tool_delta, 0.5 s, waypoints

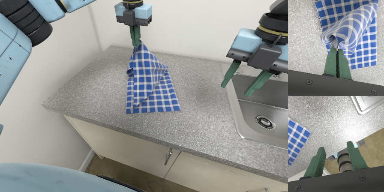R 237 202 227, 0 100 0, 80 0 -60, 44. L -31 192 473, 3 100 9, 93 1 -37, 2. Camera 396, 0 72 69, 100 0 0

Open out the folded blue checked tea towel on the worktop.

R500500500 L612396490515534544498
